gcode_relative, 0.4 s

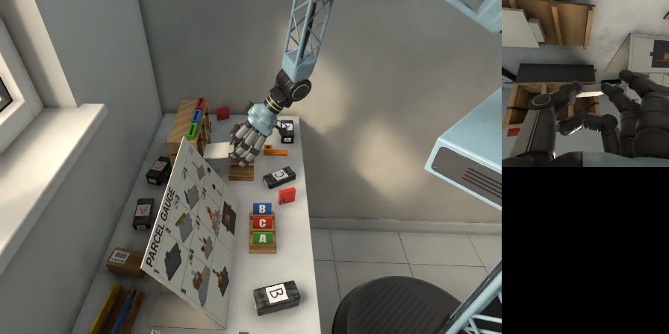R 723 277 142, 33 56 -76, -79 61 11, 33, tips 0 -18 178, 30 67 178, 0 39 183, -30 -25 119. Base. Camera 18 814 840, 57 -48 -67, -65 -76 0

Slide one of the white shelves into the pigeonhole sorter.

G91 G1 X0.3 Y-1.0 Z4.5 A1.4 B-0.8 C0.6 S18.9
